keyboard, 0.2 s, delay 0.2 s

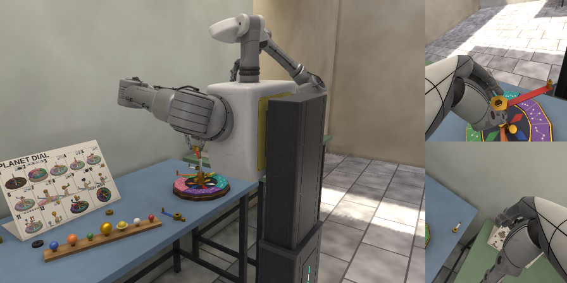R 152 90 1576, 0 100 0, -79 0 61, 104, tips 9 -10 133, 25 112 135, 7 113 135, -11 113 131. L -86 384 1353, 5 95 -31, -99 0 -17, 25, tips 15 -30 134, 26 -71 135, 7 -71 135, -11 -46 60. Base. Camera 611, 0 26 97, 100 1 0

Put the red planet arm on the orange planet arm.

L> d1 f4 w3 q1 x15
